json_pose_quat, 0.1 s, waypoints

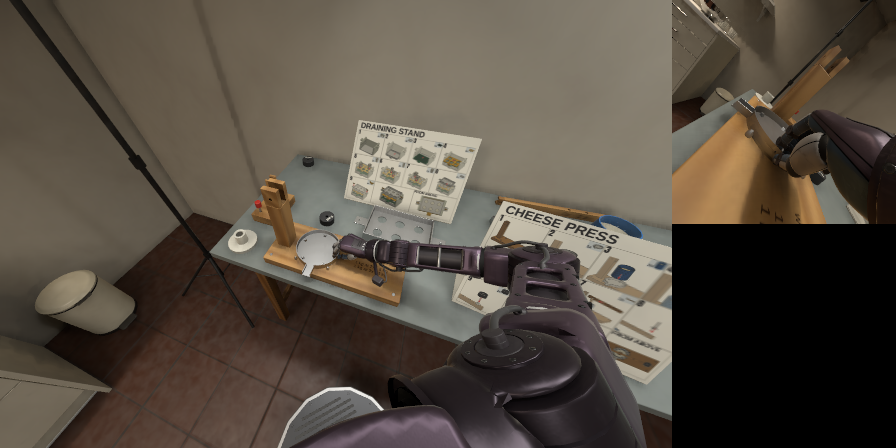R 477 -198 45, 39 30 -87, 66 57 49, 0, tips 13 36 103, 20 45 105, 5 44 105, -9 36 47, -18 35 42. Base. Head -24 48. Camera 123 -35 624, 61 -27 -74, -41 -91 0
{"arm": {"position": [0.477, -0.198, 0.045], "rotation": [0.117, 0.407, 0.878, 0.223], "gripper": 0.000, "thumb": [0.013, 0.036, 0.103], "index": [0.020, 0.045, 0.105], "middle": [0.005, 0.044, 0.105], "ring": [-0.009, 0.036, 0.047], "little": [-0.018, 0.035, 0.042]}, "base": [0.000, 0.000, 0.000], "head": [-0.417, 0.836]}

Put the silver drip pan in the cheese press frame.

{"arm": {"position": [0.477, -0.198, 0.043], "thumb": [0.013, 0.035, 0.103], "index": [0.019, 0.046, 0.105], "middle": [0.005, 0.045, 0.105], "ring": [-0.008, 0.035, 0.048]}, "base": [-0.001, 0.000, 0.000], "head": [-0.427, 0.825]}
